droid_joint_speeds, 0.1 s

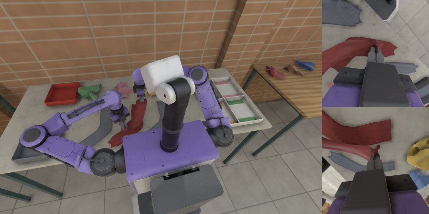R joints 122 2 58 76 -25 -87 2, 513 35 928, 0 -1 -100, 99 -13 0, 4. L joints 105 64 85 133 -33 -110 -49, 329 173 927, -18 -9 -98, -45 89 -1, 6. Torso joints 664. Base. Camera -184 112 1667, 62 -19 -76, -26 -96 3

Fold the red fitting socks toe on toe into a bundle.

[-0.07, -0.11, 0.05, -0.14, 0.00, -0.06, 0.05, 0.99, 0.00, 0.18, -0.02, 0.01, 0.01, -0.03, -0.11, 0.92, 0.000, 0.000, 0.000, 0.00]
